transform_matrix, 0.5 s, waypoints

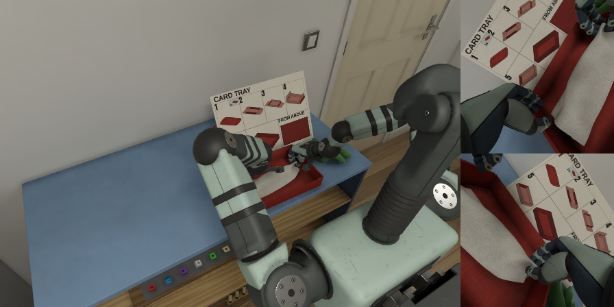R 502 -191 59, 10 1 -99, 99 10 10, 7, tips 13 30 104, 18 50 105, 3 50 105, -11 45 102. L 507 15 84, 0 0 -100, -97 23 0, 23, tips 12 -21 104, 18 -57 105, 3 -57 105, -11 -58 102. Base. Camera -86 404 911, 62 -33 -71, -47 -88 0
right matrix: -0.097 0.990 0.102 0.502 0.995 0.097 0.009 -0.191 -0.001 0.102 -0.995 0.059; gripper: 0.007; thumb: 0.013 0.030 0.104; index: 0.018 0.050 0.105; middle: 0.003 0.050 0.105; ring: -0.011 0.045 0.102
left matrix: -0.232 -0.973 0.001 0.507 -0.973 0.232 0.001 0.015 -0.001 -0.001 -1.000 0.084; gripper: 0.023; thumb: 0.012 -0.021 0.104; index: 0.018 -0.057 0.105; middle: 0.003 -0.057 0.105; ring: -0.011 -0.058 0.102
base: 0.000 0.000 0.000

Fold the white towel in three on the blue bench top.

right thumb: 0.012 0.030 0.104; index: 0.018 0.049 0.105; ring: -0.011 0.044 0.102
left matrix: -0.528 -0.849 0.001 0.522 -0.849 0.528 0.003 0.068 -0.003 0.001 -1.000 0.089; gripper: 0.032; thumb: 0.012 -0.017 0.104; index: 0.018 -0.062 0.106; middle: 0.003 -0.063 0.105; ring: -0.011 -0.063 0.102
